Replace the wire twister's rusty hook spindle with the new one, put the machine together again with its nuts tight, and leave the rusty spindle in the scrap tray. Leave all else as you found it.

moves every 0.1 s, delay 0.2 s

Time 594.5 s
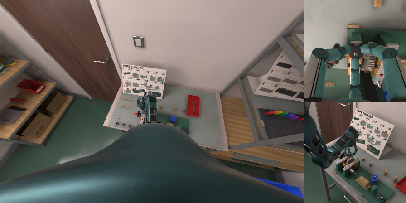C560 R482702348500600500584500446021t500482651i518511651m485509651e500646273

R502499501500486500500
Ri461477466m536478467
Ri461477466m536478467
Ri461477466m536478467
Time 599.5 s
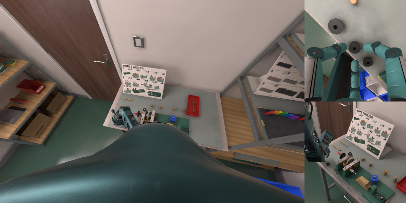C560 R435719321500600500598500522040t500472653i524514652m475514652e487645272

R500511499
R500512500
R500510501
R500507500
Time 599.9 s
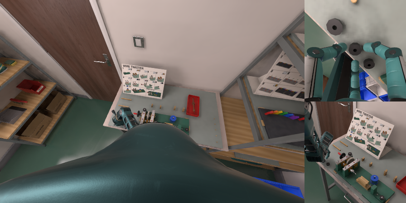C560 R435722321500600500598500522040t500472653i524514652m475514652e487645272

R500504500
R500502500
hold
hold
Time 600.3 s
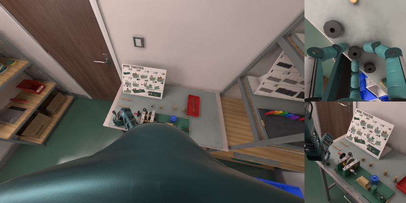C560 R435725321500600500598500522040t500472653i524514652m475514652e486645273

Rt500503500i498499500m501499501
Rt500505500i496498500m506496501
Rt500505500i496498500m508495500
Rt500505500i496498500m505497500
Rt500505500i496498500m504498500
Rt500501499i499499499m502499499
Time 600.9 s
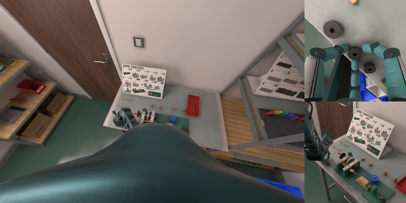C560 R435725321500600500598500522031t500476653i521512652m480512653e486645273

Rt500511494i486492492m516491491
Rt500521488i474485483m528484481
Rt500526485i469482478m532482476
Rt500529483i466480473m536479470
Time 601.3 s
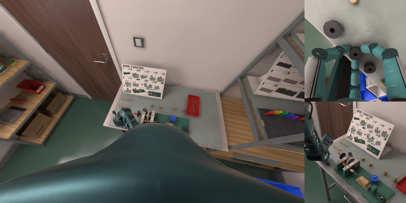C560 R435725321500600500598500522025t500479652i518511652m483510652e486645273

Rt500529482i465480472m538478468
hold
hold
R499498500t500528483i466481473
R499495500
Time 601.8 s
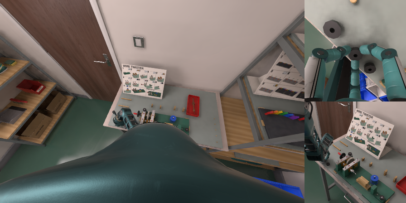C560 R435725321500600500598500522021t500482650i516509650m483510651e486645273

R500490500
R501484500
R502478499500499500500
R503473499
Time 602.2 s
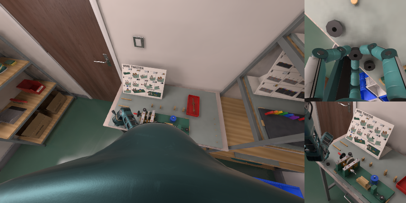C560 R434722321500600500598500522021t500482651i516509650m483510651e487645273

R508469500500499500500t500529482i465480471m539478466
R513468500500498499500t500529481i464480470m540477465
R519469499500497499500i464480470
R524472498i464480470
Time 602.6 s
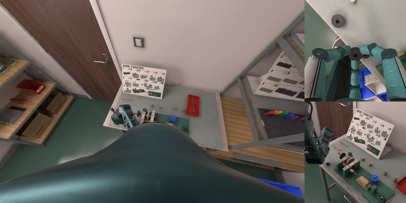C560 R437710321499600500597501524021t500482650i516509650m483510651e489646270

R528477498500498500500t500530481i463480470m540477464
R531482499500497500500i463480469m541476463
R533488499499496499500i462480469
R535493499499496499500i463480469
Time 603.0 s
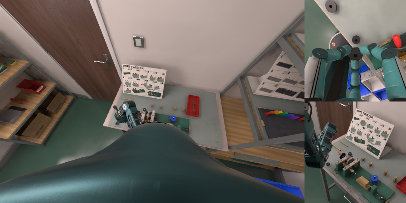C560 R448698320499600501596500527021t500482650i516509650m483510651e493647266

R537496499500497499500i463480469
R536497499500497500500i463480469
R534498499499497500500i463481469
R531499499499497499500i463481469
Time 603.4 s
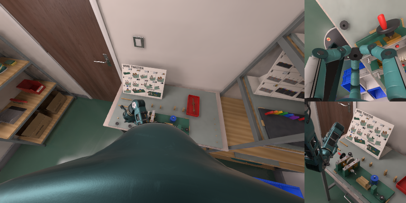C560 R463695320500600501595500532021t500482650i516509650m483510651e497648263

R524502500500497499500i463481470
R517505500i463481470
R509504499500499499500i463481470
Ri463481470
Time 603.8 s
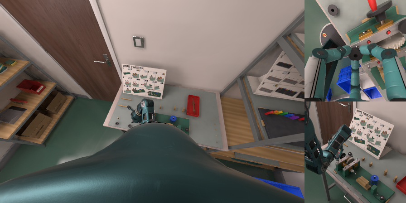C560 R475696320499600500593501537021t500482650i516509650m483510651e500649262

R500500500t499529482i463481470
Ri463481470
Ri463481470
R499502500i463482470
R499504501t499529482i463482470
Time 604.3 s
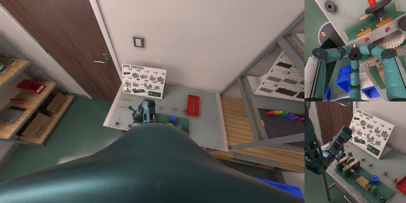C560 R477696320500600500593500537021t500482650i516509650m483510651e500649262

R499505500t499529482i463482470
R499505500t499529482i463482470
R500507500t499529482i462482470
R501507500t499529482i462482470
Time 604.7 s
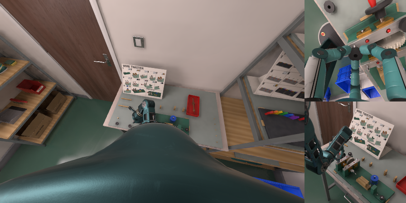C560 R476698320500600500593500537021t500482650i516509650m483510651e500649262

R500507500t499529482i462482470m541476462
R499506500t499529482i462482470
R500504500t499529482i462482470
R500501500t499529482i463482470
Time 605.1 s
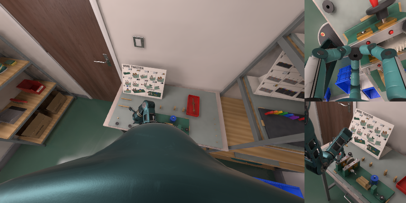C560 R476701320500600500593500537021t500482650i516509650m483510651e500649261

Rt499529482i463482470m540477463
Rt499529482i462482470
R500500500500501500500t499529482i462482470
R501500500500508500500t499529482i462482470m541476462
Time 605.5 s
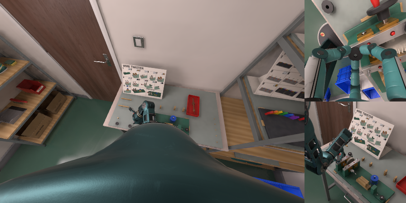C560 R476702320500600500593500537021t500482650i516509650m483510651e500649261

R501500500500517501500t499529482i462482470
R502500500501529500500t499529482i462482470
R502500499501538500500t499529482i462482470
R502500499500543500500t499529482i462482470
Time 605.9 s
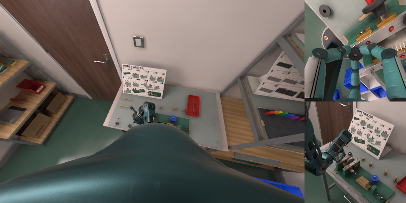C560 R477702320500600499598500520021t500482650i516509650m483510651e501649259

R502500499500544500500t499529482i462482470m541476461
R501500499501544500500t499529482i462483470
R501500499501545500500t499529482i462483470m541476462
R501500499501545500500t499529482i462483470m540477462
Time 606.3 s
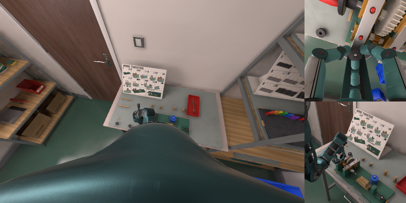C560 R477702320500600499591500458021t500482650i516509650m483510651e502649249

R501500499501541500500t499529482i462483470m541476462
R500500499501526500500t499529482i462483470
Rt499529482i462483470
Rt499529482i462483470
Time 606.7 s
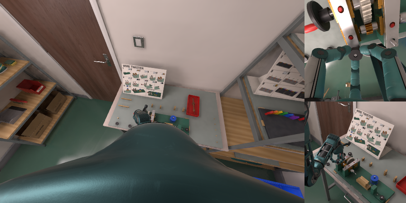C560 R477702320499600500550500414021t500482650i516509650m483510651e504649242

Rt499529482i462483470
Rt499522488i470486480m533481474
Rt500508497i488495495m513492494
Rt500499500i500500501m500500501
Rt500499500i501500500m499500500
Rt500499499i501501499m499501499
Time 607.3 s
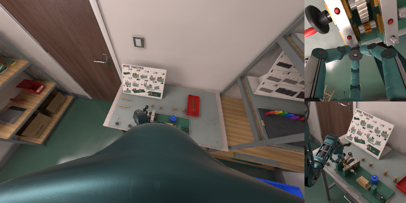C560 R477702320500600500547501412022t500481651i517510651m483510651e504649241

Rt500499499i501501499m499501499
Rt500498499i502501499m498501499
Rm498501500
R500500500500497500500
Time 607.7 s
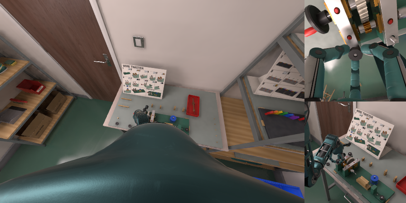C560 R477702320500600500547500412027t500478651i519511651m481511651e504649241

R501500500499480500500
R501500500499461500500t500499501i501500501m499501501
R500500501500452500500
R500500501501450500500
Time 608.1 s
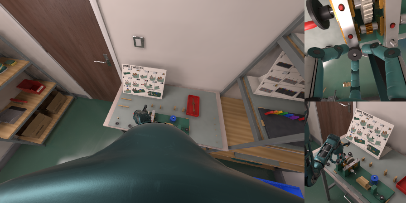C560 R477702320500600499564500423031t500476650i520512650m479512651e504649242

R500499501500450500500t500499501i501501501m499501500
R500500501500451500500t500498501i502501501
R500500501500451500500t500498501
R500500501499453500500
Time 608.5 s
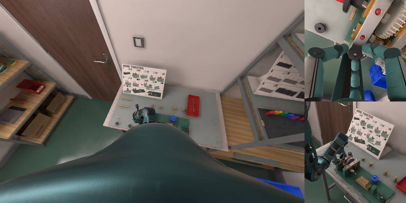C560 R477702320500600500599500487033t500475652i522512652m478513652e501649250

R500499500499466500500t500499500
R500498500499481500500t500499500m499500500
hold
R500499500500498500500
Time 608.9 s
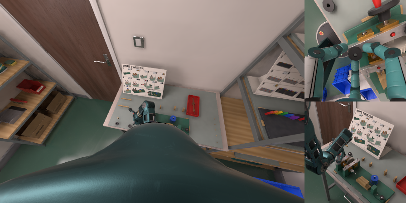C560 R477702320500600500590500544036t500474652i523513652m477513652e500649261

hold
Rt500502500i498499500m502499500
Rt500504500i496498500m503498500
Rt500504500
Rt500504500i496498500m503498500
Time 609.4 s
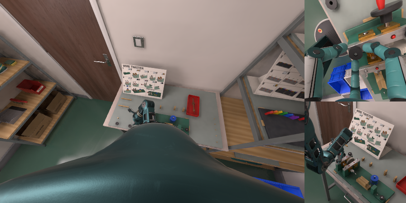C560 R477701320500600500588500548036t500474652i523513652m477513652e500648263

Rt500504500i496498500m504498500
Rt500504500i499500500
R501500500500503500500t500505498i493496497m506497498
R501500500500518500500t500514493i481489489m517490490
